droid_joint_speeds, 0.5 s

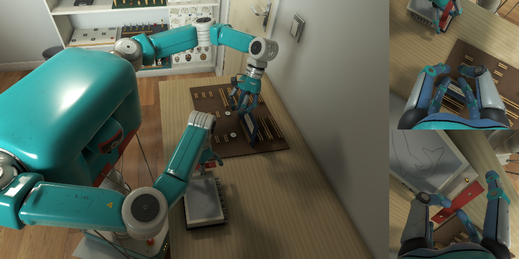R joints 85 5 -69 80 78 -94 -30, 384 90 831, -1 -1 -100, -48 88 0, 17, tips 0 -16 111, 76 0 122, 0 14 111, -76 0 122. L joints 72 70 -52 93 115 -93 52, 465 281 960, -15 -38 -91, -96 -15 22, 23, tips 0 18 123, 18 0 123, 0 -18 123, -18 0 123. Torso joints 361. Base. Camera 526 -369 1549, -22 64 -74, 94 33 0

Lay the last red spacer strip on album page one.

[0.00, -0.01, -0.01, -0.01, -0.01, 0.00, 0.01, 0.99, 0.000, 0.000, 0.000, 0.000, 0.000, 0.000, 0.000, 0.000, 0.000, 0.000, 0.000, 0.000, -0.04, 0.31, -0.11, 0.11, -0.56, -0.07, -1.06, 0.82, 0.000, 0.000, 0.000, 0.000, 0.000, 0.000, 0.000, 0.000, 0.000, 0.000, 0.000, 0.000, -0.001, 0.000, 0.000, 0.000]
